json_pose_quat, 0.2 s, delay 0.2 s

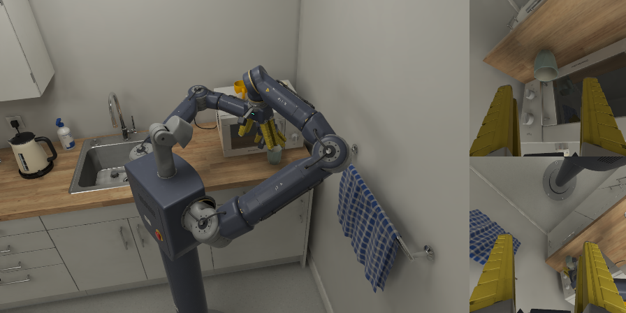R 351 -101 1403, 0 0 -100, -16 99 0, 110. L 681 190 1092, 41 27 -87, -54 84 1, 110. Camera -364 -940 2176, 46 64 -61, 79 -61 -5
{"right": {"position": [0.351, -0.101, 1.403], "rotation": [0.000, 0.078, -0.997, -0.001], "gripper": 0.110}, "left": {"position": [0.681, 0.190, 1.092], "rotation": [0.244, -0.274, 0.927, 0.075], "gripper": 0.110}}

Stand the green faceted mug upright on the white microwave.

{"left": {"position": [0.704, 0.198, 1.029], "rotation": [0.250, -0.269, 0.927, 0.073]}}
